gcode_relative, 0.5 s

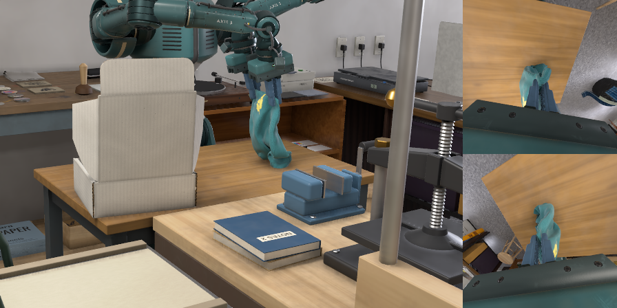R 474 54 183, -8 26 -96, -12 -96 -25, 8. L 371 65 182, 13 22 -97, 13 96 24, 6. Base. Camera 1969 -1110 561, -79 55 -27, 56 83 4

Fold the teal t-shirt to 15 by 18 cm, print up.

T1 G91 G1 X-5.1 Y-50.7 Z-50.3 A0.5 B-0.1 C-0.1 S7.1
T2 G91 G1 X-5.5 Y-50.6 Z-50.6 A0.7 B0.1 C0.0 S5.5
